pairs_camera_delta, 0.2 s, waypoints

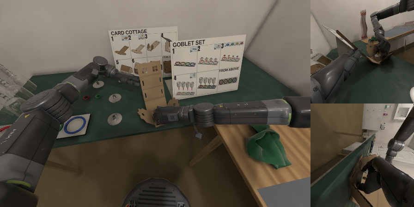R 22 48 551, -34 -20 92, -91 32 -26, 19, tips 15 23 125, 15 71 126, 7 44 67, -10 41 60, -21 40 54. L -115 -58 595, 38 84 39, -92 31 24, 30, tips 56 -103 75, 27 -143 97, 4 -153 102, -18 -144 98, -40 -122 87. Base. Head 3 40. Camera 473, -1 -64 -77

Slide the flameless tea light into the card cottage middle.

R: position x=+3 y=+4 z=-3 grip=-15 thumb thumb_x=+0 thumb_y=+6 thumb_z=-1 index index_x=+1 index_y=-5 index_z=-1 middle middle_x=+0 middle_y=+0 middle_z=+0 ring ring_x=+0 ring_y=+0 ring_z=+0 little little_x=+0 little_y=+0 little_z=+0 | L: position x=+0 y=+0 z=+0 grip=-1 thumb thumb_x=+0 thumb_y=+0 thumb_z=+0 index index_x=+0 index_y=+1 index_z=+0 middle middle_x=+0 middle_y=+0 middle_z=+0 ring ring_x=+0 ring_y=+0 ring_z=+0 little little_x=+0 little_y=-1 little_z=-2 | base forward=+0 left=+0 turn_left=+0.0
